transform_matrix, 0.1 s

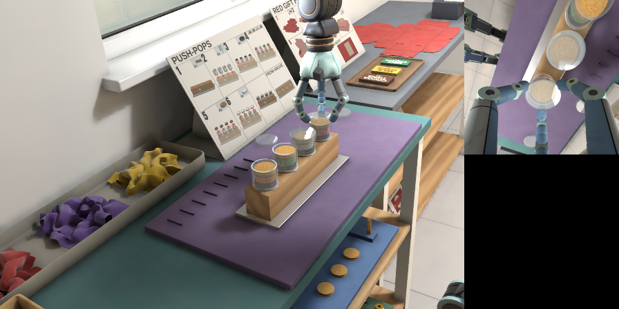R 401 29 143, -6 13 -99, 99 -8 -8, 51, tips 0 -31 145, 30 18 146, -30 17 146. Base. Camera -99 985 651, 55 -68 -48, -81 -58 -10
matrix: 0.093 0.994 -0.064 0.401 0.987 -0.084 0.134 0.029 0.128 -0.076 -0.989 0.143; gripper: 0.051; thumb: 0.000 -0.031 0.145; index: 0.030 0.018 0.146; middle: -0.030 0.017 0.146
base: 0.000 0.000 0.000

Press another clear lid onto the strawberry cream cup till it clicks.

matrix: 0.091 0.995 -0.033 0.400 0.994 -0.089 0.059 0.032 0.055 -0.038 -0.998 0.140; gripper: 0.036; thumb: 0.000 -0.007 0.135; index: -0.004 0.000 0.129; middle: 0.004 -0.001 0.129
